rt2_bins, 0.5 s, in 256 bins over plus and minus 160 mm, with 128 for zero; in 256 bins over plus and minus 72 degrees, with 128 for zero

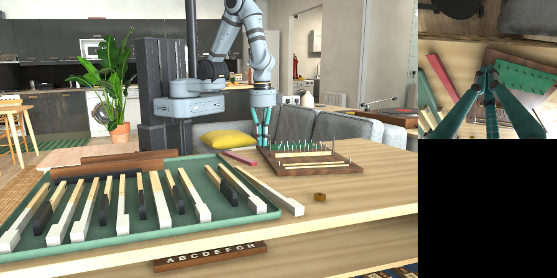R 469 26 36, 1 0 -100, -27 96 0, 5. Base. Camera 1138 -908 303, -70 68 -21, 70 71 -4

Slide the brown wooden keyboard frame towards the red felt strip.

0 131 129 128 128 128 128 215 128 128 128
